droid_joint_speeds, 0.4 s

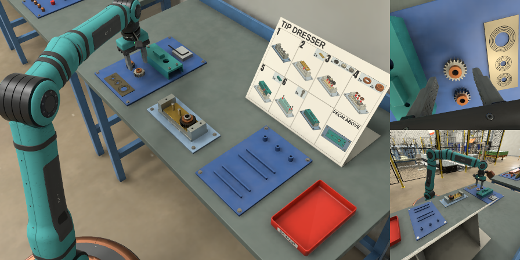R joints -14 12 90 0 78 -56, 760 170 62, 0 0 -100, -94 35 0, 56. Camera -177 -740 1018, 56 40 -72, 52 -85 -7

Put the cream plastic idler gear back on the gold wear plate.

[0.00, 0.02, 0.09, 0.00, -0.11, 0.00, 0.49]
